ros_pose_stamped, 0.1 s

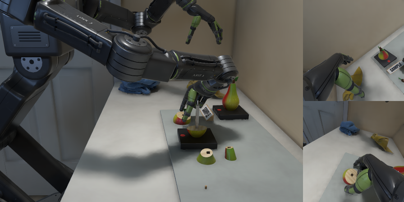R 463 -55 41, -43 -1 -90, -3 100 0, 50, tips 15 2 125, 15 90 126, 6 44 74, -10 40 66, -22 39 60. L 548 156 250, 0 0 -100, -100 0 0, 96, tips 15 12 123, 21 -106 124, 4 -106 125, -13 -107 122, -28 -104 102. Base. Camera 391 -930 382, -4 95 -32, 100 4 -1
right_pose: {position: {x: 0.4633, y: -0.0547, z: 0.0407}, orientation: {x: 0.014, y: -0.976, z: 0.002, w: 0.219}}
right_gripper: {position: 0.0498}
right_thumb: {thumb_x: 0.0147, thumb_y: 0.0022, thumb_z: 0.1246}
right_index: {index_x: 0.0148, index_y: 0.0904, index_z: 0.1258}
right_middle: {middle_x: 0.0064, middle_y: 0.0437, middle_z: 0.0740}
right_ring: {ring_x: -0.0098, ring_y: 0.0402, ring_z: 0.0658}
right_little: {little_x: -0.0216, little_y: 0.0389, little_z: 0.0597}
left_pose: {position: {x: 0.5481, y: 0.1565, z: 0.2504}, orientation: {x: 0.707, y: -0.707, z: -0.001, w: 0.001}}
left_gripper: {position: 0.0960}
left_thumb: {thumb_x: 0.0151, thumb_y: 0.0120, thumb_z: 0.1231}
left_index: {index_x: 0.0211, index_y: -0.1056, index_z: 0.1242}
left_middle: {middle_x: 0.0040, middle_y: -0.1062, middle_z: 0.1253}
left_ring: {ring_x: -0.0126, ring_y: -0.1069, ring_z: 0.1215}
left_little: {little_x: -0.0282, little_y: -0.1044, little_z: 0.1022}
base: {forward: 0.0000, left: 0.0000, turn_left: 0.000}

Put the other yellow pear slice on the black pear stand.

right_pose: {position: {x: 0.4632, y: -0.0551, z: 0.0273}, orientation: {x: 0.016, y: -0.976, z: 0.003, w: 0.218}}
right_gripper: {position: 0.0499}
right_thumb: {thumb_x: 0.0148, thumb_y: 0.0025, thumb_z: 0.1247}
right_index: {index_x: 0.0148, index_y: 0.0902, index_z: 0.1258}
right_middle: {middle_x: 0.0064, middle_y: 0.0437, middle_z: 0.0741}
right_ring: {ring_x: -0.0099, ring_y: 0.0408, ring_z: 0.0652}
right_little: {little_x: -0.0212, little_y: 0.0389, little_z: 0.0590}
left_pose: {position: {x: 0.5482, y: 0.1565, z: 0.2505}, orientation: {x: 0.707, y: -0.707, z: -0.001, w: 0.000}}
base: {forward: -0.0001, left: 0.0000, turn_left: 0.000}
